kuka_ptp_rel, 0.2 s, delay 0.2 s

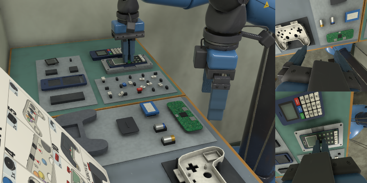R joints 14 -5 108 0 -103 98, 391 -293 32, 0 0 -100, -93 38 0, 9. L joints -14 13 100 0 -113 -31, 494 116 110, 0 0 -100, -71 -71 0, 94. Torso joints 777. Camera 959 420 448, -56 -65 -51, -76 65 1

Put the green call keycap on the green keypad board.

R: PTP_REL {A1 -0.04, A2 0.11, A3 -0.24, A4 0.01, A5 0.12, A6 0.05}
R: GRIP(6.7)
